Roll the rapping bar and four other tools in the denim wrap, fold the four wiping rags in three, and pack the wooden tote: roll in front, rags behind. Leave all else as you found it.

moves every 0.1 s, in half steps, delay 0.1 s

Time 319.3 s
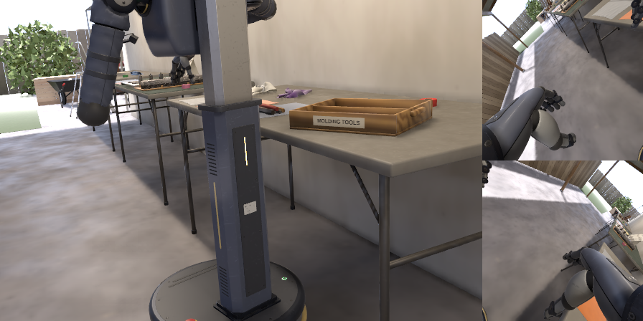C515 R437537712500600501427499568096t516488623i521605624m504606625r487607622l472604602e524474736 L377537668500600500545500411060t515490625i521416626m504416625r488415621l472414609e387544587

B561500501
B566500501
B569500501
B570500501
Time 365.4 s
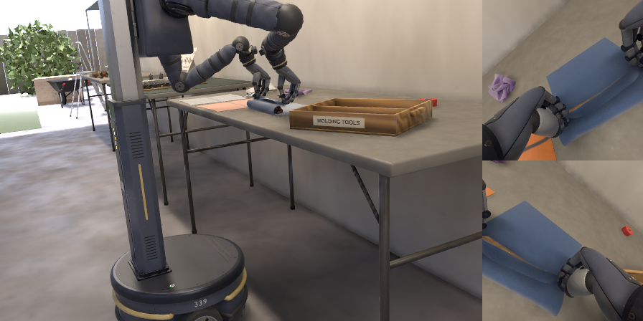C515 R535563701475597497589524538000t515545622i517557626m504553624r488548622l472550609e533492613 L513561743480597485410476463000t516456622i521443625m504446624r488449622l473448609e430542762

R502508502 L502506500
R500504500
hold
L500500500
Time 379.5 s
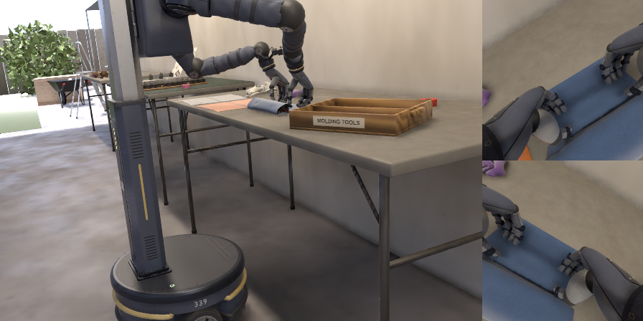C515 R546567711463593507586531541025t516530623i521568625m504571625r488570622l473573610e536488621 L532568744479592468411469468024t516471623i521433625m504430625r488430622l472428609e445529776

R495510492505508484500t499495502i500499501 L492506503509492485500t499504501i500499500m500502500
R494508494505504486500t500502500i500498500m500499500 L492508499507496487500t500498500i500501500m500501500l500501500
R492506497505500490500t501511497i500493498m500497499 L492508499505498490500t500504502i500498501m500501501
R492506497503500492500t500498500i500499500m500499500 L492506499505500492500t500498500i500502500m500501500
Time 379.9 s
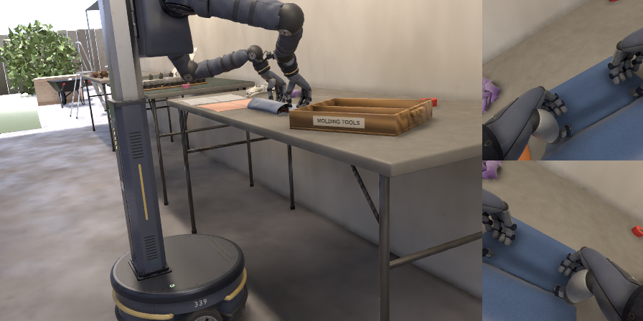C515 R545569709474596511590520538024t515529624i521568625m504569625r488568622l473570610e535491618 L531569744490596473410480462023t515471623i521434625m504432625r488432622l472429609e439532776

R496504498503500492500 L496504498503500492500t500502501i500499500m500501500
R496504498t499491502m500500501 L496504496
hold
Lt500501500
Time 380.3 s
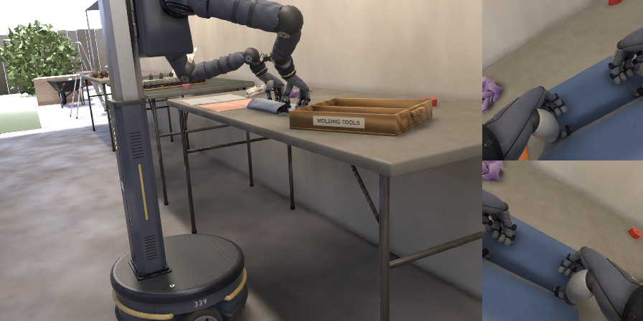C515 R544570709479597513591515539025t515527624i521567625m504568625r488568622l473570610e534492616 L530570744495597475409485461025t515473624i521433625m504433625r488432622l472430609e435533776

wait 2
Rr500499500l500499500 Lr500501500l500501500
R500502500 L500502500
R498504502 L500504498
R498506502 L500506498
R498508500 L500508498
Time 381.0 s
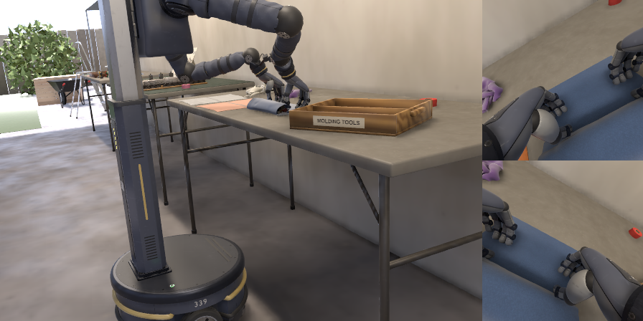C515 R544570709479597513591515539026t515526624i521567625m504567625r488567622l473569610e534493617 L530571744495597475409485461025t515473624i521433625m504433625r488433622l472431609e435533776

Rt500501500 L498508498500500500500
R498506500500500500500t500498500i500502500m500503500r500503500l500502500 L500506498t500502500i500498500m500497501r500496500l500498500
R500506500r500504500 L500506500500500500500
R502506500500500500500t500496500i500504500m500506501r500506500l500504500 L502506502t500503500i500497500m500494501r499493500l500496500
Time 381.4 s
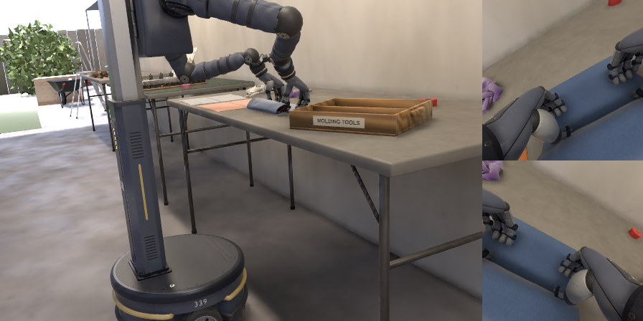C515 R544571709480597513591514539027t515526624i521568625m504567624r488567621l473570610e534493617 L530571743495597476409486461026t515474624i521432625m504434625r488433621l472430609e435533776

R504506502m500506501r499507501 L502508502500500500500m500493501r499493501
Rt500496500i500504500m500508501r499509501l500504500 L504508502t500504500i500496500m500490501r499491501l500496500
R504506502502500500500m500508501r499509501 L504508502500500500500m500491501
R506508502t500496500i500503500m500510501r500510501l500504500 L504508504t500504500i500496500m500489501r500490501l500496500
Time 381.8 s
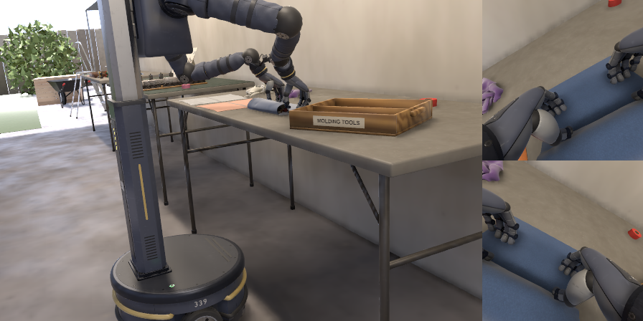C515 R545571710480597513591513539035t515522624i521572625m504571624r487572621l472575610e534493617 L530571744496597476409487461034t515477624i521428625m504429624r487428621l472425609e435533776

R506508502500500500500r500509501 L504508504500500500500t501504500r500491501
R506508502t501494500i500504500m500510501r500511501l500504500 L506508504t501507500i500496500m500489501r500489501l500496500
R506508502500500500500m500509502r499510501 L506510504500500500500m500491502
R506508500t501493500i500504500m499511502r499511501l500503500 L504510504t500508500i500496500m500490501r499490501l500497500
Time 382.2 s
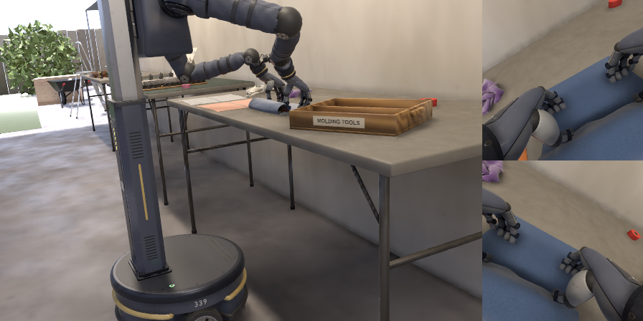C515 R545570710481597514591512539043t515518624i521576625m504577624r488578621l472579610e534494617 L531571744497597477409488461044t515482624i521424625m504422624r488422621l472421609e436533776

R506508500500500500500t500494501 L504508504t500507500m500492502
R506508500t500493500i500504500m499510501r499510500l500504499 L504510504498500500500t500508500i500497500m499490501r499491501l501497500
R506508502t500494500m500509501 L506510504
R508508501500500500500t500493500i500504500m500510501r499508500l500504500 L504510506500500500500t500506500i500496500m499490501r499492500l500496500
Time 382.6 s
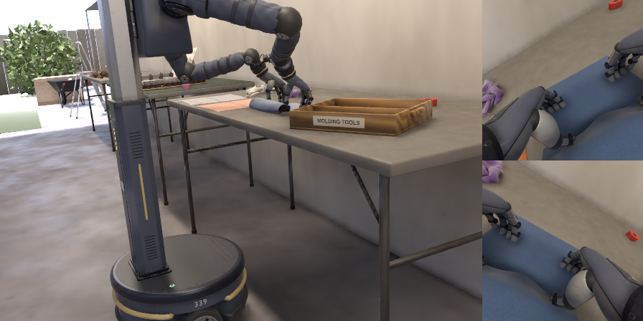C515 R546570710483597514591511539055t515512624i521580625m504583625r487585621l472582609e534494617 L532570744499597477408490461055t515489624i521420625m504417625r488416622l472418609e436533776

L504510506m500492501
R506508502t500494500i500504500m500509501r500505500l500503500 L504510504t500506499i500496500m500491500r499492500l500498500
R506508502500502502500 L504508504t500505500m500492501l500498500
Rt500495499i500504500m500510500r500505500l500503500 L504508504500500500500t500506499i500496500m500491500r500493500l501499500
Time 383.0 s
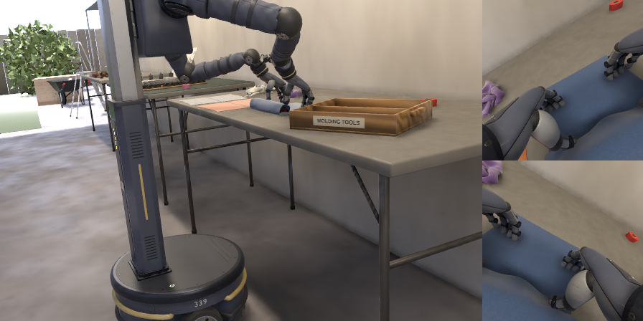C515 R547570711484598515592510539064t515506624i521584625m504587625r487590621l472586609e534494617 L532570744500597477408491461064t515494624i521416625m504412625r487411621l472414609e436533776

R506508500502500500500r500503500 L506508506t500504500m500493501
R506508500t500495499i500503500m499511500r500504500l500503499 Lt500506500i500496500m500491500r500494499l500498500
R506508502t500496500m499508501r500503500 L504508504
R506508502t500495500i500504500m499509501r500504500l500504499 L504508504t499508500i500496500m500489500r499495500l500496499
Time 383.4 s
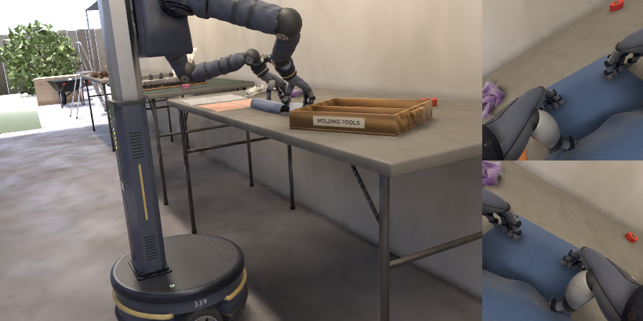C515 R547570711485598516592508539072t515503624i521588625m504591625r488593621l472589609e533494617 L533570745500597478408491461069t516496624i521412625m504411625r487406621l473412609e436533776

R506508502500500500500l501501500 L506508504500500500500
R506508500t500496500r500501500 Lm499488500r500499500
Rr500498500l500501500 Lr500501500
R504508500t500497500r500496500 Lt500498500i500503500m500499500r500507500l500503501
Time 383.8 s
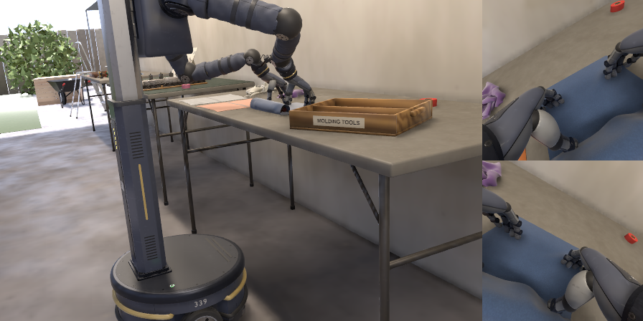C515 R548570711485598516592507539075t515501624i521591625m504591625r487596621l473591608e533494617 L534570745501598478408492461076t515499625i521409625m504407625r487403621l473409608e436533775

Rr500496500 Lt500490500i499507500m500503500r500510500
Rt499498500l500501500 Lt500482500i499510500m500505500
Li500508500m500506500r500507500l500503500
Lt500507500i500494500m500500501r500496500l500498500
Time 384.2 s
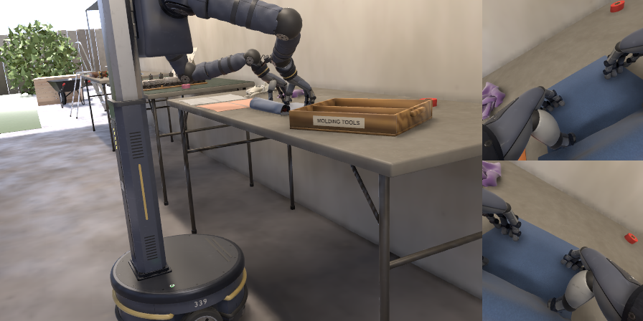C515 R548570711485598516592507539074t515502625i521591625m504591625r488592621l472593608e533494617 L534571745501598478408492461058t515486625i521417625m504410625r487413621l473412609e436533775

Ll499494499
Rt500498500 Lt500513499i500492500r501493501
Lt500505499l500498499
Rt500499500i500499500m500504500r500496500l500497501 Lm499497501r501497500
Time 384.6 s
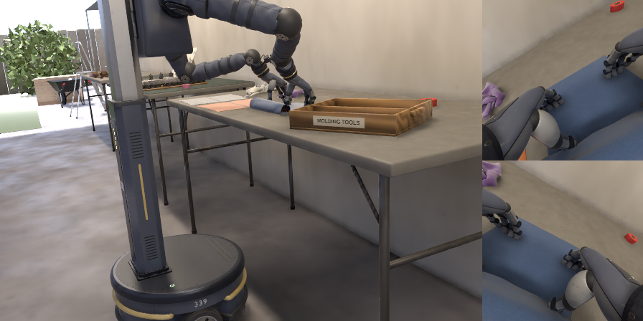C515 R548570711485598516592507539074t515502625i521591625m504591625r488592621l472593608e533494617 L534570745501598478408492461071t515496625i521410625m504411625r488408622l472407608e436533775

Rt500505500i499496500m500499500r500494500l500495501 Lr500498500
R504506500t500511500i499493500m500497500l500495501 L502506502m499498501r500499500l500501501
R504504500t501517499i500491500m500495500r500497500 L502504504
R506496500498500500500t501518499i500490500m500493500r500496500l500497500 L502498506500500500500t500496500i500501500m500500501r500508500l500506501
